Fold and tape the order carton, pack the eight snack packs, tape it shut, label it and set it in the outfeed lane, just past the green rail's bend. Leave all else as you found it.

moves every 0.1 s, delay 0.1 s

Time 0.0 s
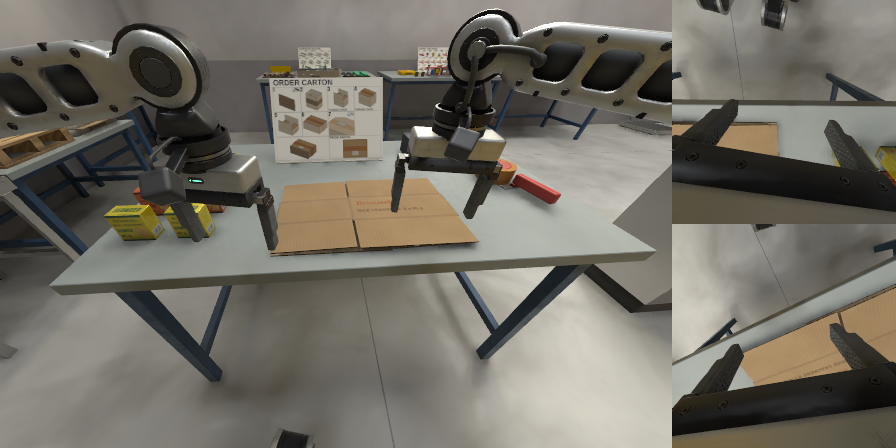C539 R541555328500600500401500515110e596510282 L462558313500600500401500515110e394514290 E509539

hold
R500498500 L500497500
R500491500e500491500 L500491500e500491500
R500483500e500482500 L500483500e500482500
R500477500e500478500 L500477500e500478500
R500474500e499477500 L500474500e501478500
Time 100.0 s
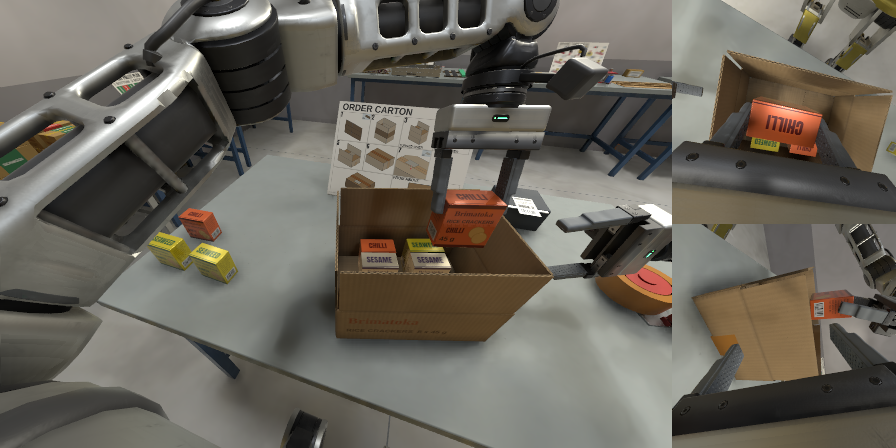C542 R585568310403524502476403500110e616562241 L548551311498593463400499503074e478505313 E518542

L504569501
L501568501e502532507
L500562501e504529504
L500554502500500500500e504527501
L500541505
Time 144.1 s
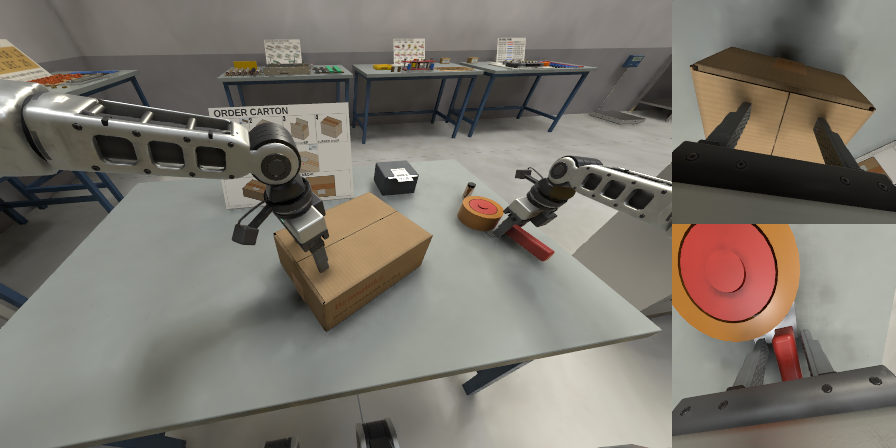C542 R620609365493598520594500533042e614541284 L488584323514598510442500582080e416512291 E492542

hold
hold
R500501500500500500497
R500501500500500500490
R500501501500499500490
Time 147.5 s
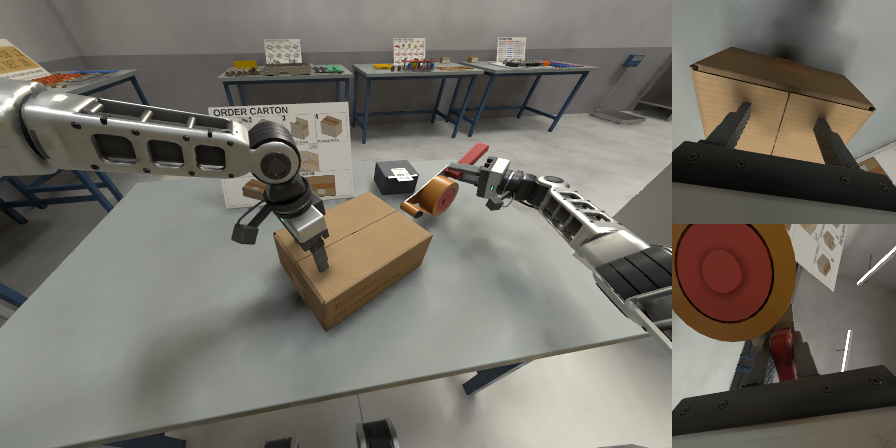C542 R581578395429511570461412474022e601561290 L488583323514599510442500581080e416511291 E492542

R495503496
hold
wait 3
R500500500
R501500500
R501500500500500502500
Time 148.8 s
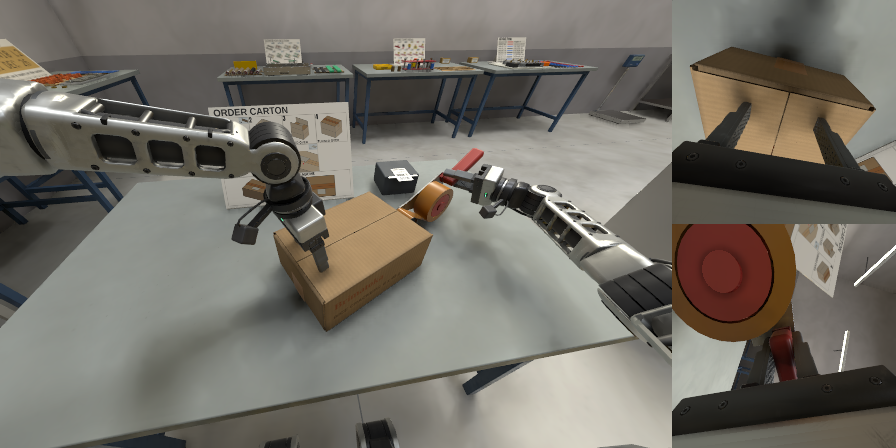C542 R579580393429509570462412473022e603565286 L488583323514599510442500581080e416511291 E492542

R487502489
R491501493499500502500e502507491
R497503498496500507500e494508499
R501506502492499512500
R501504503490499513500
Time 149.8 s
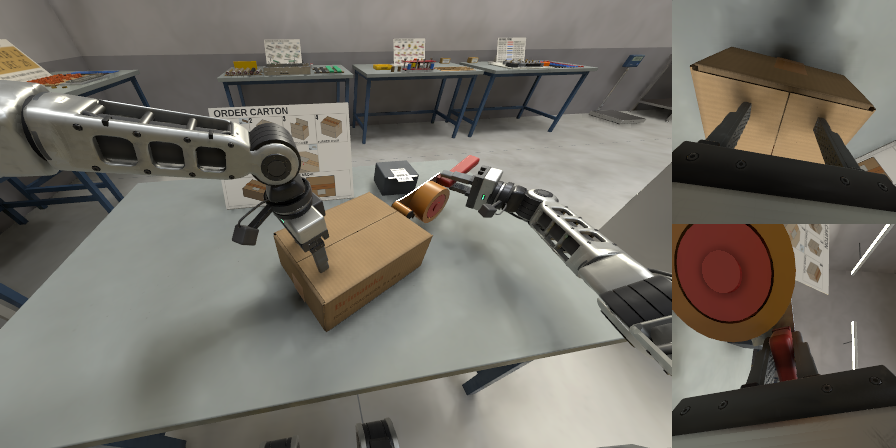C542 R576579391427506568476404483022e603568283 L488584323514599510442500581080e416512291 E492542

R507467509509500487500 L507506508
R504453512515500480500 L513507515500498500500
R499449510517499477500 L516507518
R494451506517499476500 L516507518501498500500
R489453502518499476500 L516507518501498499500
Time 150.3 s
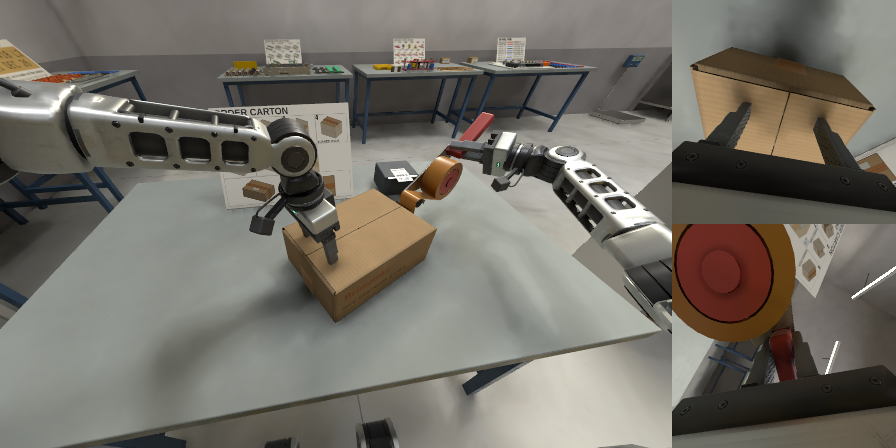C542 R577558395430514570447424462022e606559286 L493584328513599510441500581080e421513293 E492542

R484456498518499477500e511481498 L516507518
R480461495517499477500e511482496 L516507518501498500500
R479466493517499477500e509485495 L516507518
R477474491516498479500e507489495 L516507518
R477482491515498481500e505493496 L516507518500498499500
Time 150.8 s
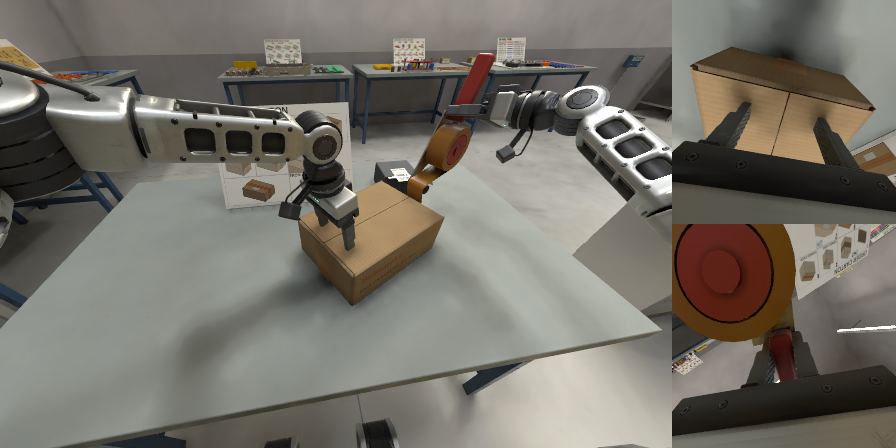C542 R568536393437521575423472443022e612549285 L502583337513599510439500579080e432516296 E492542

R476489490515498482500e505494496 L516507518
R477492490514499483500 L515507517501498500500
R485496494508499490500 L510507511
R496498499503499497500
hold
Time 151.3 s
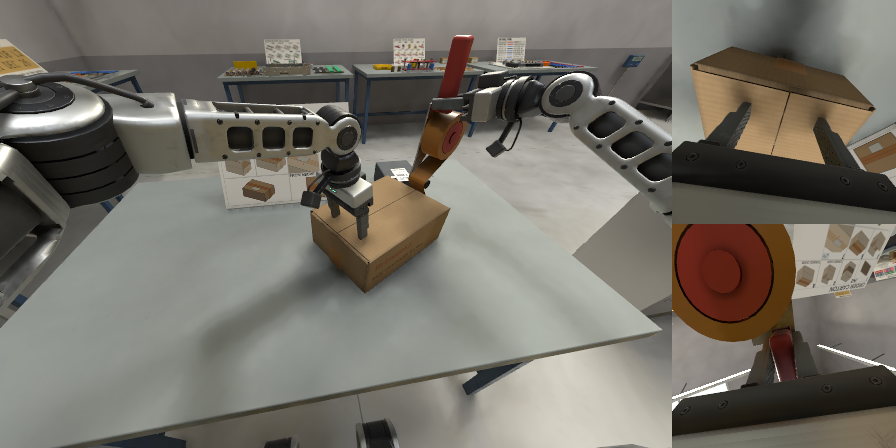C542 R557531389441521578421506439022e614545283 L508583344513599510438500578080e442518298 E492542

hold
R500500501500500499500
hold
R499503499501500499500
R496508497501500499500
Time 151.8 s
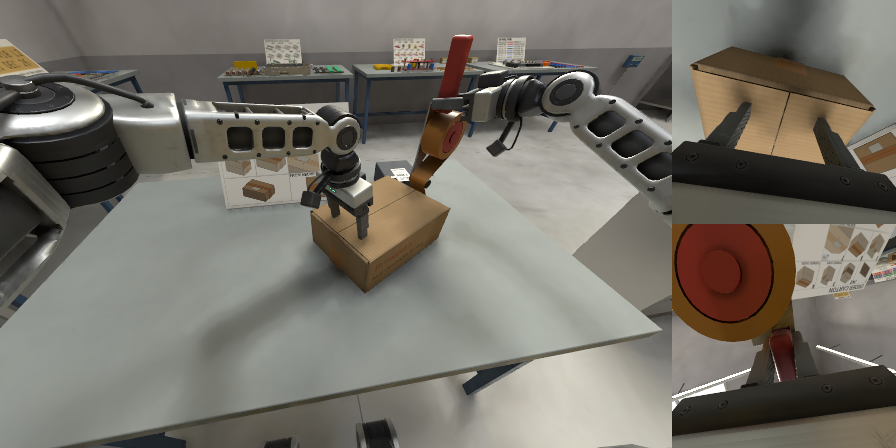C542 R557531389441521578422507438022e614545283 L508583344513599510438500578080e442518298 E492542

R495510497501500498500
R496508498502500498500
R496505497 L501503502500500500494
R496503497501500499500 L500497501
R496501497 L494493507505505493478
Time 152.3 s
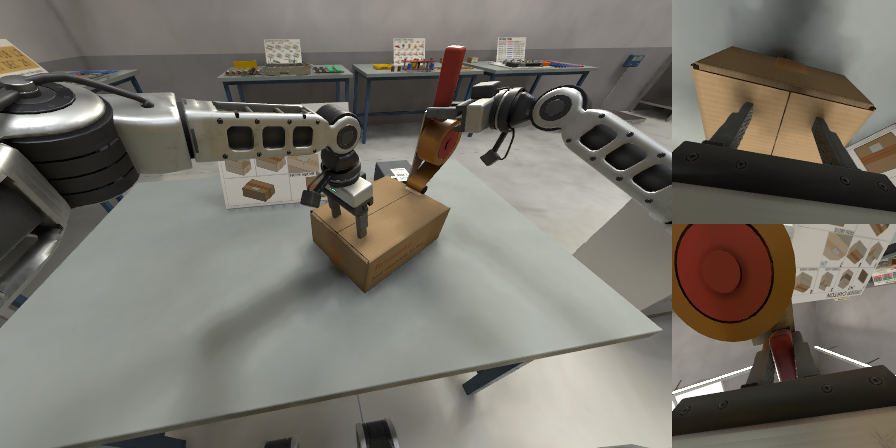C542 R555535387441521578422510439022e615546281 L508583344513599510438500578074e442518298 E492542

R495501496 L485490519512513481500e452506495
R494501496500500499500 L480492527515517473480e439519490
R495501497501500498500 L482494526516518469500
R496502497 L487497521515517467482
R495502497 L490499516513516465500
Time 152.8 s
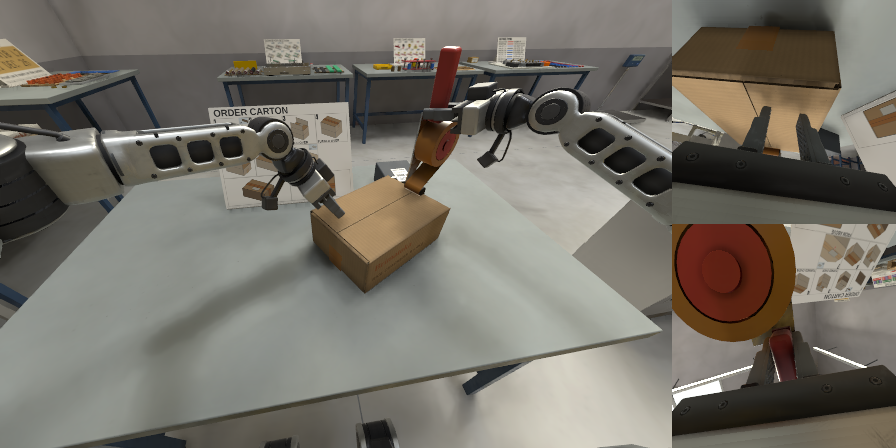C542 R552535385442521579422512439022e616546280 L501579354556580522461502592019e419527294 E492542

R495502496 L493502512511514466485
R495502496500500499500 L493503510510513467500
R495502497 L494507506508510475500
R494502497500499499500 L498514502504505488500
R496502497 L501513500
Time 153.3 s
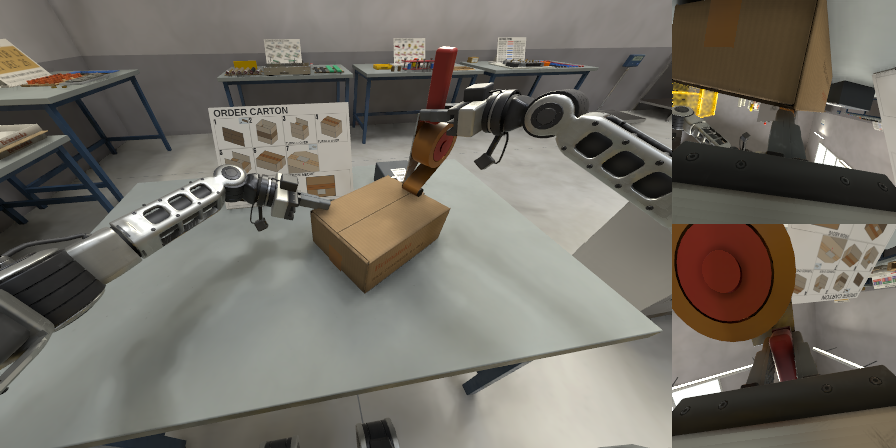C542 R550535383442521579422513439022e616545280 L496582359592535515484500599000e414558286 E492542

L501510500499500500500
hold
hold
hold
R487502490501500498500
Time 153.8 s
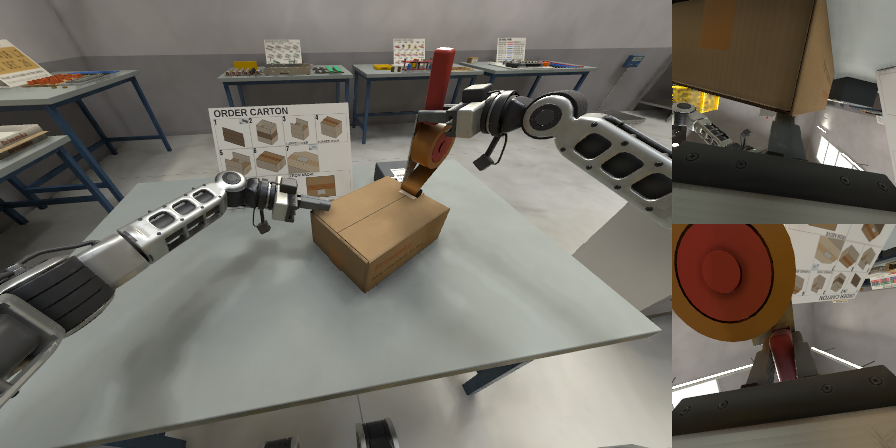C542 R549535382442521578422514439022e616546280 L497582360593532515484499599000e415560286 E492542

R474502480503501496500
R468502476503501496500 L500510498
R468503477503500496500
R468503477503499496500
R467503477503499496500
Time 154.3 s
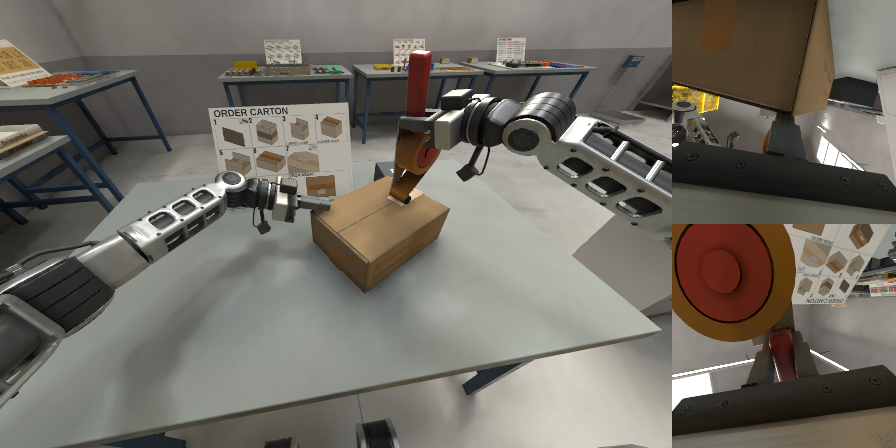C542 R535535371444520580423523440022e616547280 L497582360593532516484499599000e415561286 E492542

R468504477503500495500
R468504477503500495500
R468505477503500495500
R468505476503500495500
R468504476503499495500
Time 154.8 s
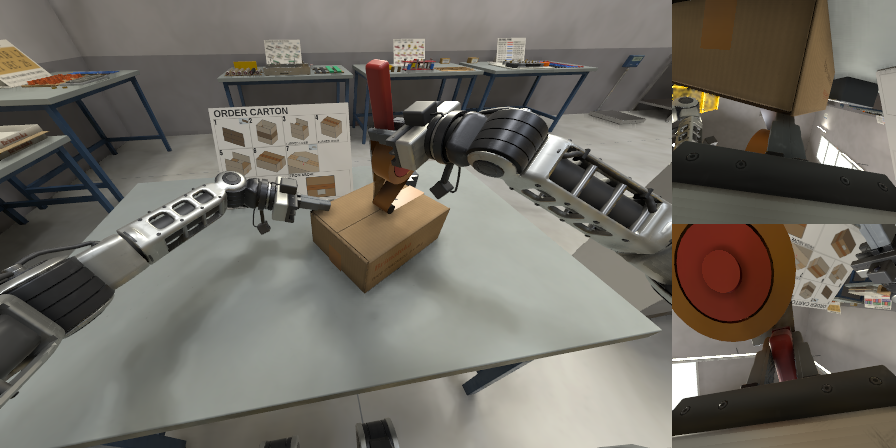C542 R520536360446520582426535443022e609553286 L497582360593532516484499599000e415561286 E492542

R468504477503499496500
R468505477504500495500
R468506477504500494500e472508519
R468507477504499494500
R469507477504499494500
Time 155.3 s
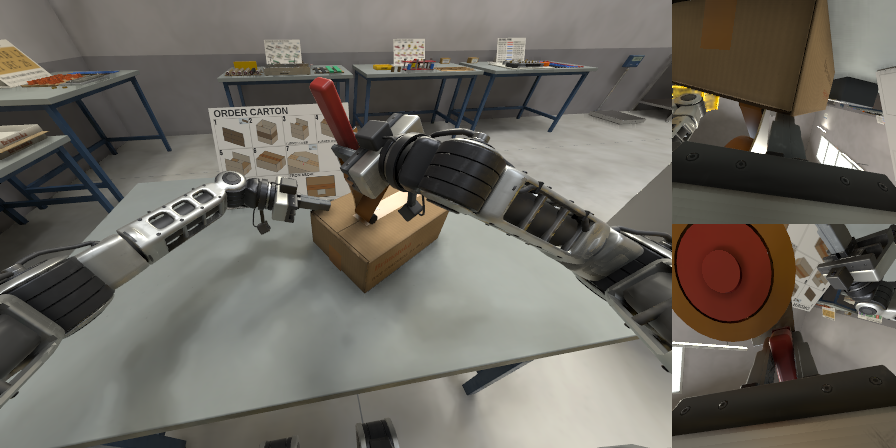C542 R502538345449518584431550447022e596559295 L497582360593532516484499599000e415560286 E492542

R469508477504500494500
R468508477504500494500
R468508477504500494500
R469508477504499495500
R469508477505499493500e461501509
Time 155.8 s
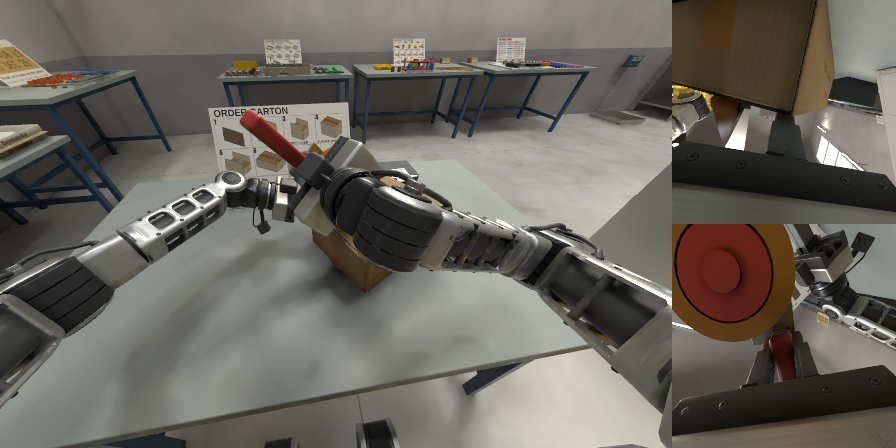C542 R485541332451516586439564453022e576563303 L497582360593532516484499599000e415560286 E492542

R470509478506500491500e461498509
R472509479508500490500
R474511481510499488500
R477516483511499486500
R480523485511500486500
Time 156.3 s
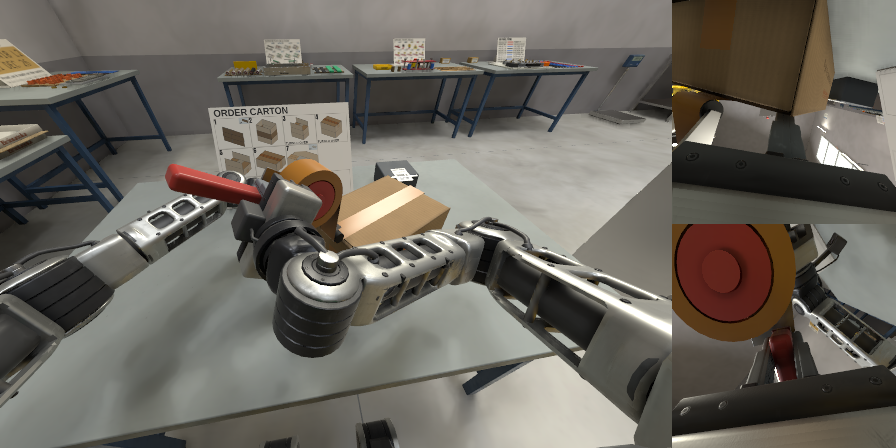C542 R470547320453512588454581464022e556563307 L497582360593532516484499599000e415560286 E492542

R481526486511500486500
R482527487511500485500e478499498
R484529488512500484500e480498498
R487530490512500484500e483500497
R491532494511499485500e488502496
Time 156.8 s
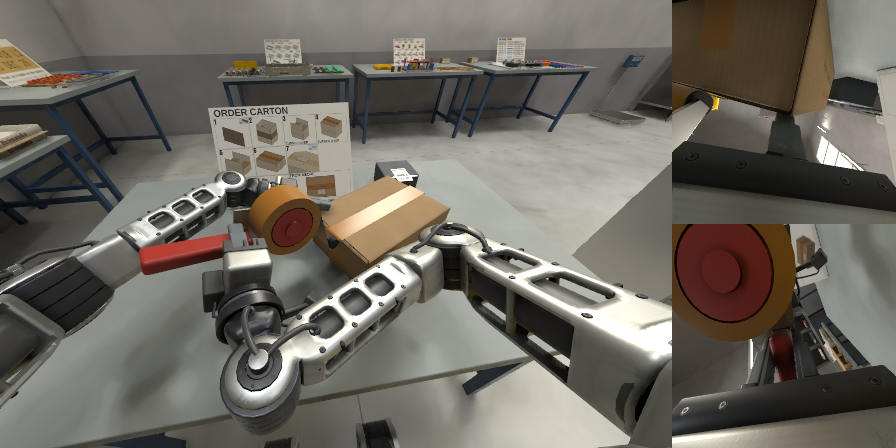C542 R460562313457505590478596484022e544564305 L497582360593532516484499599000e415560286 E492542

R495533497511500485500e493503497
R499527500509500488500e497502498
R503519503506500492500e501501500
R505515504503500495500
R504514504502500497500
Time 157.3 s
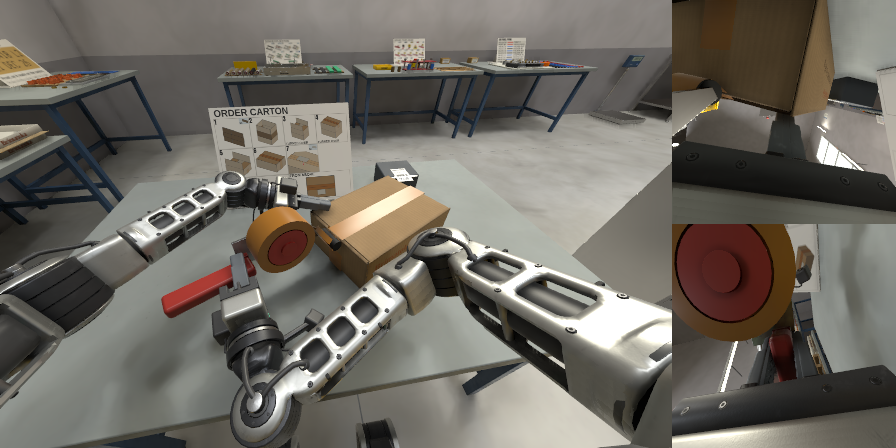C542 R459576312457500590498600499022e540565304 L497582360593532515484499599000e415560286 E492542

R502514502
R502516503
R502517503
R502517503
R502511503
